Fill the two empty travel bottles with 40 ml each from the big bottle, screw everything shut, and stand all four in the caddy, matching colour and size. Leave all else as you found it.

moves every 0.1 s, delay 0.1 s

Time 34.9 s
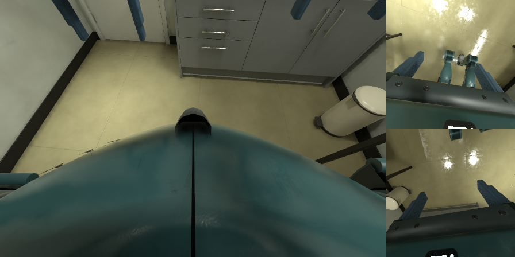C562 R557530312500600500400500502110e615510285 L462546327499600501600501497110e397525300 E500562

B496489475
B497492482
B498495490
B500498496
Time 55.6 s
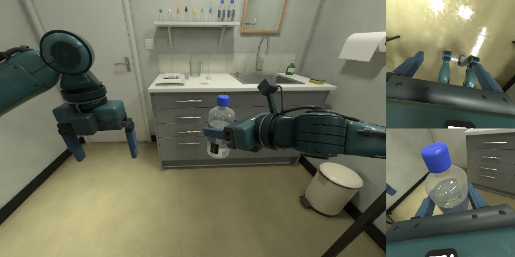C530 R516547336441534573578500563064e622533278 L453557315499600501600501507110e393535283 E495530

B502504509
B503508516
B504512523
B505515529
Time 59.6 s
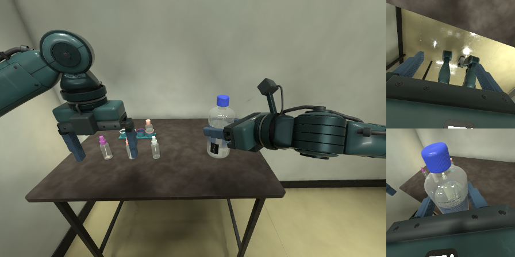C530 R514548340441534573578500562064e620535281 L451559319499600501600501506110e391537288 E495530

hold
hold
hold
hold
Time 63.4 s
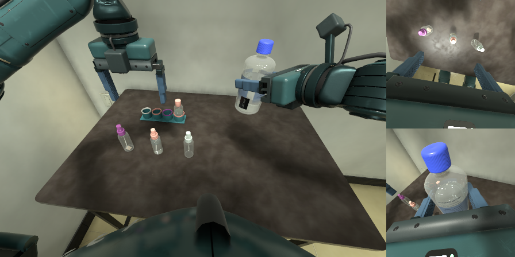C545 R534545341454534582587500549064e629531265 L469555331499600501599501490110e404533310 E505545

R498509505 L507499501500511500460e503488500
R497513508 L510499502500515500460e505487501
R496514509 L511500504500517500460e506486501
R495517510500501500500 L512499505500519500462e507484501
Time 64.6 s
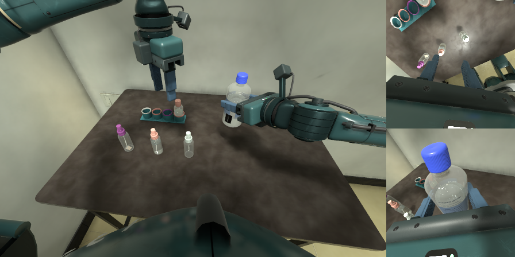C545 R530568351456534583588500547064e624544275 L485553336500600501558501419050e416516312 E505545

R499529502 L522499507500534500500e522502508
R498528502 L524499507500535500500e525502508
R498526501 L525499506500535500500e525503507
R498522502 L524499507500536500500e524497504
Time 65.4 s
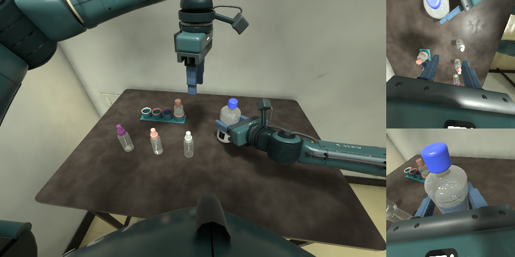C545 R529589353457534584589501546064e621557277 L503553342501600500461501408050e436516317 E505545

R500504500 L525502505500536500500e526504502
R500502501 L524503506501535499500e524503501
R500502500 L524504506501535499500
R501502500 L523505505500534500500
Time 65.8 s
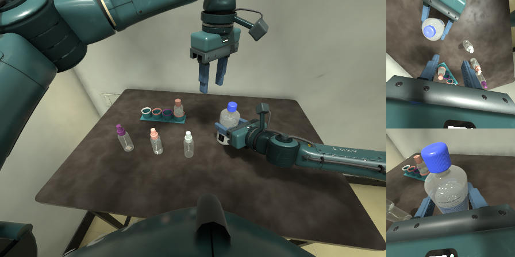C545 R529592353457534584589501546064e620559277 L514554345501600500421501439050e447517318 E505545

R501503500 L522507504500532500500
L519508504500531500500
R501504500 L517509505501530500500
L516510504501528500500
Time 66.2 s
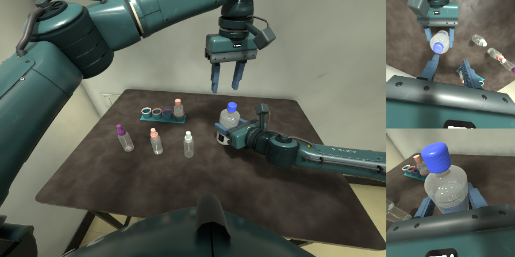C545 R529592354457534584589501546064e620559277 L523557348501600499402501482050e457520318 E505545

L514510503500526500500
L512510503500524499500e510502498
L510511503500522499500e509503499
L508511503500520500500
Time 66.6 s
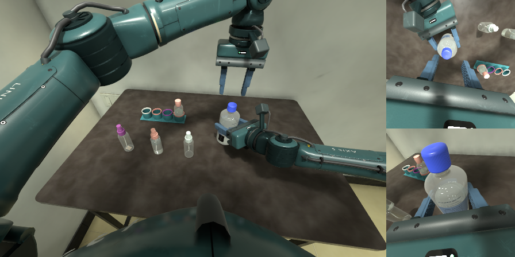C545 R529592353457534584589501546064e620559277 L529561349501600499402501520050e464522317 E505545

L506511502500518500500
L503511501500516500500
L500510500500513500500
L499506500500508500500
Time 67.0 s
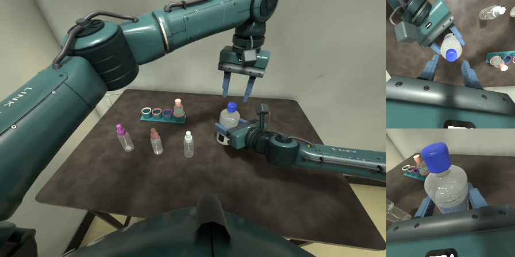C545 R529592353457534584589501546064e620559277 L532565350501600498411501545050e466525317 E505545

hold
hold
L500504500500500500490
L500507500
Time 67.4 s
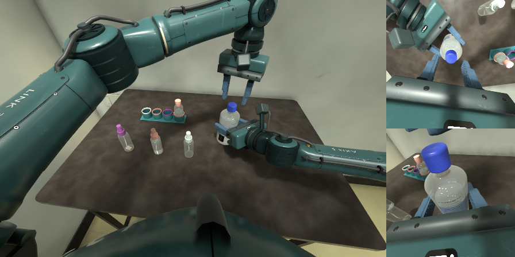C545 R529592353457534584589501546064e620559277 L532567350501600498414501552050e466526317 E505545

R501503501 L499511500
R501502501 L499512499
L499513499
R501501500 L499512499
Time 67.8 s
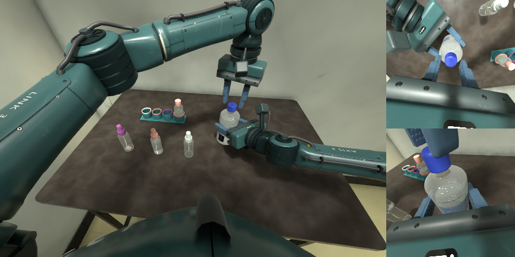C545 R529592354457534584589501546064e620559277 L532571350501600499415501552040e464528318 E505545

L500511501
L500509502
hold
hold
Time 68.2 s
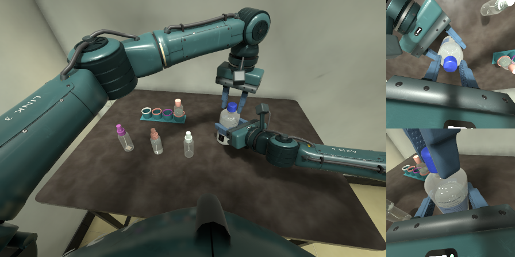C545 R529592353457534584589501546064e620559277 L531575350500600498415501552040e464530318 E505545

hold
hold
L500500500500500500460
hold
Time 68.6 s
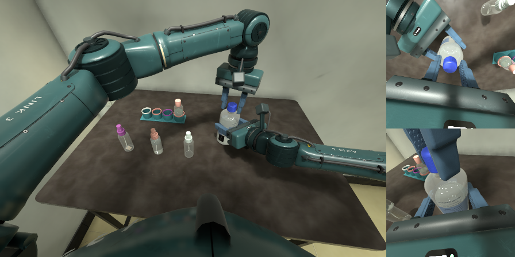C545 R529592354457534584589501546064e620559277 L531576350501600498415501552040e464531318 E505545

hold
hold
hold
hold
L500500500500485500500e501496500
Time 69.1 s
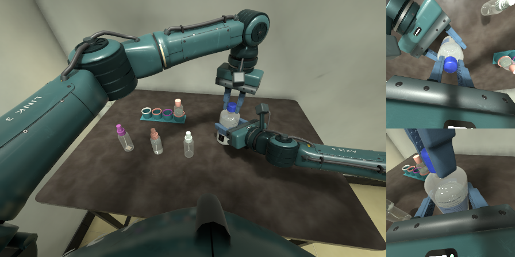C545 R529592354457534584589501546064e620559277 L531576350501600498415501552028e464531318 E505545

L500500501500470500500
L500500501500463500500
L500500501500463500500
L500500500500463501500
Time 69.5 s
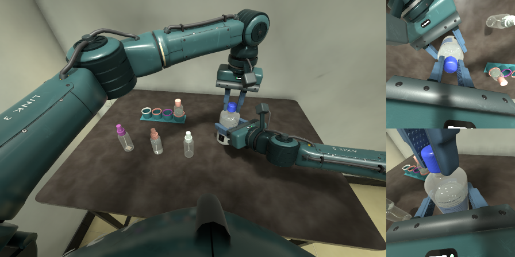C545 R529592354456534583589501546064e620558277 L531575350501600499402502522028e464530318 E505545

L500500500500463501500e501496499
L500500500500464500500
L499500500500466500500
L499500500500478500500
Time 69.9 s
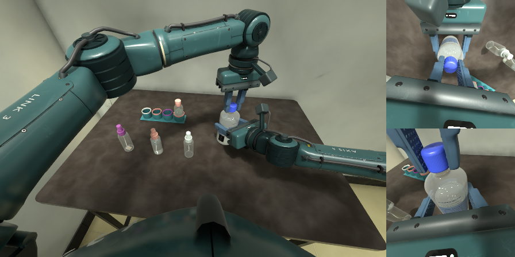C545 R529592354457534584589501546064e620559277 L531575349502600499405502469028e464529318 E505545

hold
hold
L499500500500500501500
hold
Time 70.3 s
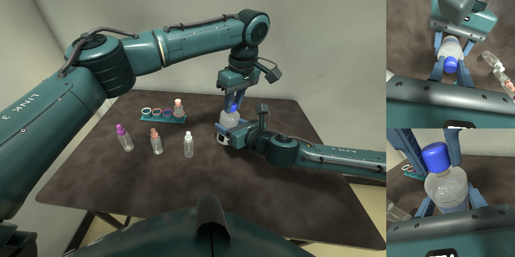C545 R529592353457534584589500546064e620559277 L531575349502600500413502451028e463529318 E505545

L499500500500497501500
L499500500500482500500
L499500500500466500500
L499500500499457501500e499496498
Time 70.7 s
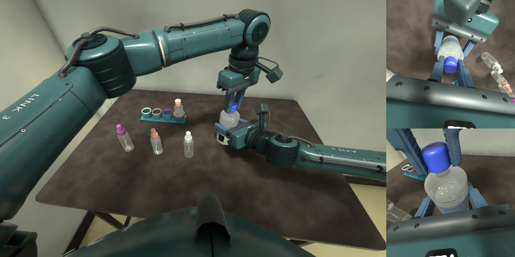C545 R529592353457534584589500546064e620559277 L531575349502600500418502442028e463529318 E505545

R501501500 L499500500499455501500
L499500499500455501500
L498500499500455501500
L498500499499455500500
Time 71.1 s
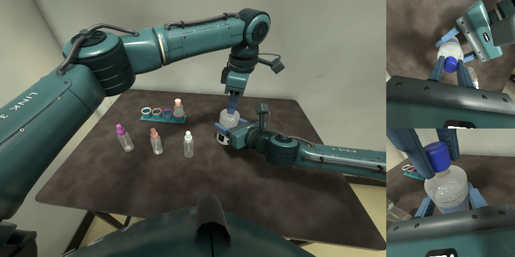C545 R529592353457534584589500546064e620559277 L531575348502600501468502405028e463528318 E505545

L499500500499454500500e499496499
L499500499499454501500
L499500499499455501500
L499499498499455500500
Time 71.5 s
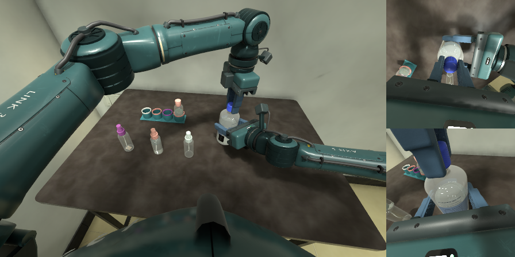C545 R529592353457534584589500546064e620559277 L531575348501600502533502406028e463527318 E505545

L498499498499455500500e499496500
L499499498499455500500
L499499498499455500500
L499499498499454500500
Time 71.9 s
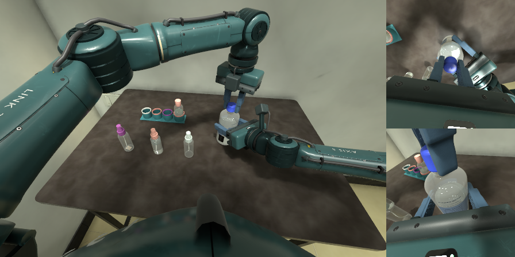C545 R529592353457533584589500546064e620559277 L532575347500600502583501445028e463526318 E505545

L500499499499454500500e501495499
L500499499499455500500
L500499499499455500500
L500498498499455500500
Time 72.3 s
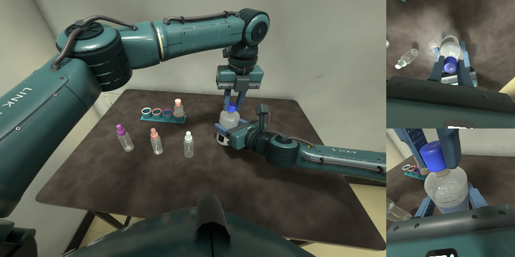C545 R529592353457533584589500546064e620559277 L533575348499600501600501507028e463525317 E505545

L500498498499455500500e501496499
L501498498500455500500
L501498498500455500500
L501498498500455500500e502495499
